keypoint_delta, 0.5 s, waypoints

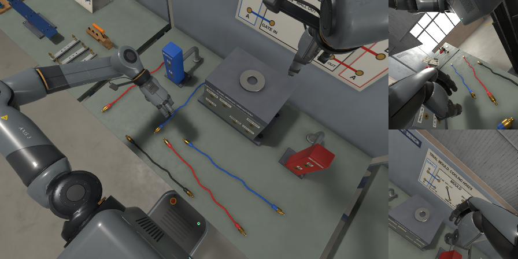R 216 317 264, 0 100 0, 63 0 78, 30, tips 17 24 124, 26 70 125, 6 70 125, -13 40 67. L -120 671 328, 19 98 -6, -72 18 67, 31, tips 17 -23 124, 26 -70 125, 6 -70 125, -13 -40 67. Base. Camera 871, 0 94 34, 100 0 0

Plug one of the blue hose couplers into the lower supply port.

R500500500496500496502500503t500500500i500500500m500500500r500500499 L473500508443498479455507477t500500500i500500500m500501500r500500499 B500500500
